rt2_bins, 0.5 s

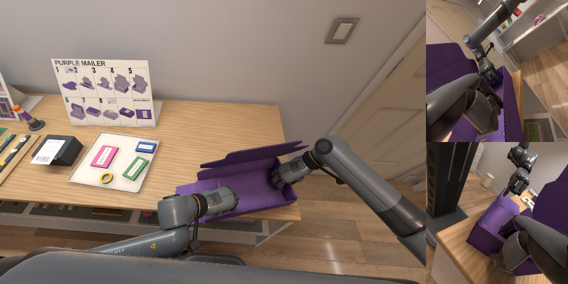R 414 -236 860, 0 0 -100, -26 97 0, 15, tips 15 26 123, 24 58 124, 6 58 124, -14 59 123. L 309 -39 892, 16 -30 -94, -45 82 -34, 0, tips 23 -44 81, 23 -47 124, 6 -44 75, -13 -40 67. Base. Camera 123 5 1504, 59 5 -81, 8 -100 0

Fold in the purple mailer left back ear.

0 129 126 168 128 128 128 170 129 128 129 128 133 129 128 133 129 128 130 127 133 127 146 125 123 137 255 128 128 128 128 128 128 128 128 128 128 128 128 128 128 128
